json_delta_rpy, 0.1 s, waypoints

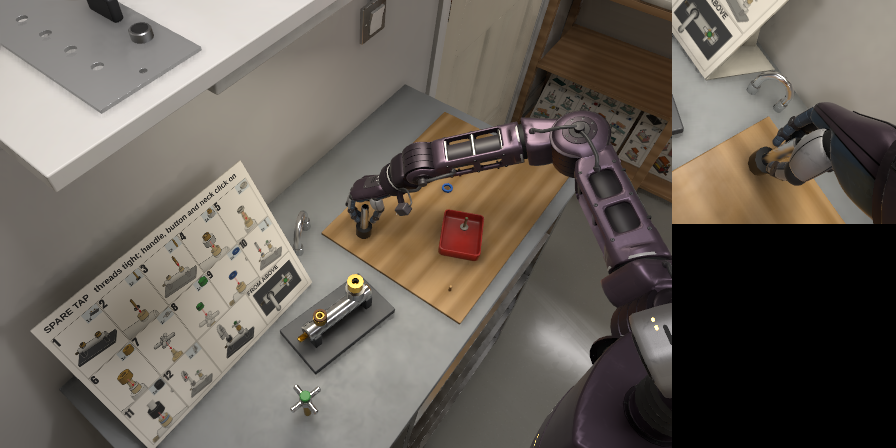R 596 -213 68, -1 2 -100, 94 33 -1, 18, tips 12 22 105, 20 53 106, 5 52 105, -9 36 47, -18 35 43. Base. Camera 193 365 965, 39 -47 -79, -78 -63 -1

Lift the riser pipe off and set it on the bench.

{"arm": {"position": {"x": 0.6, "y": -0.3, "z": 17.4}, "rotation": {"roll": -0.5, "pitch": 0.2, "yaw": 0.3}, "grip": 0.47, "thumb": {"thumb_x": 0.6, "thumb_y": -7.5, "thumb_z": -0.1}, "index": {"index_x": 0.1, "index_y": 11.9, "index_z": -0.5}, "middle": {"middle_x": 0.0, "middle_y": 13.3, "middle_z": -0.5}, "ring": {"ring_x": 0.0, "ring_y": -1.6, "ring_z": 4.8}, "little": {"little_x": 0.0, "little_y": -1.6, "little_z": 4.2}}, "base": {"forward": 0.1, "left": 0.1, "turn_left": 0.0}}
